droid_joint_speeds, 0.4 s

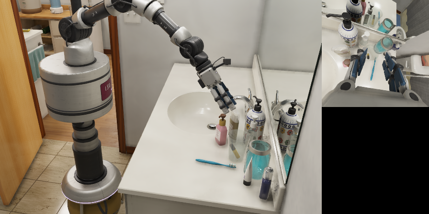R joints 21 57 67 1 16 -21, 753 -276 1102, 60 -23 -77, -8 -97 23, 55. Torso joints 205. Camera 705 -1332 1660, -17 86 -48, 98 20 0

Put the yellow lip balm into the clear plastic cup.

done
